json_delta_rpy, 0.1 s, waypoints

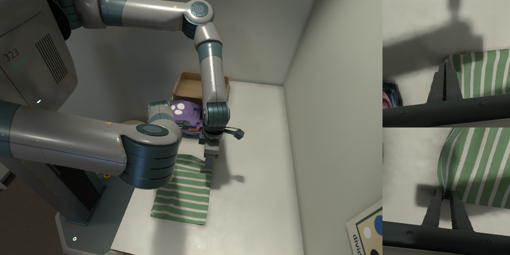R 423 63 14, 3 -3 -100, 5 -100 3, 18. L 590 58 47, -4 0 -100, 8 -100 0, 2. Base. Camera 623 -424 772, -14 66 -74, 98 19 -1

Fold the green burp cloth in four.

{"right": {"position": {"x": 0.0, "y": -5.8, "z": -3.7}, "rotation": {"roll": 0.5, "pitch": -0.2, "yaw": 0.1}, "grip": 0.09}, "left": {"position": {"x": 0.0, "y": 0.5, "z": -0.3}, "rotation": {"roll": -0.4, "pitch": -0.1, "yaw": 0.0}, "grip": 0.04}, "base": {"forward": 0.0, "left": -0.1, "turn_left": 0.0}}
